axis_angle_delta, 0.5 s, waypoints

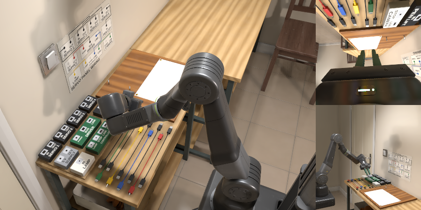R 525 -148 150, 1 -77 -64, 100 2 0, 20. Base. Camera 99 615 1045, 27 -63 -72, -91 -40 1

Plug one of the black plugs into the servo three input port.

position: 0.1 -0.8 -9.4
base: 0.0 0.0 0.0
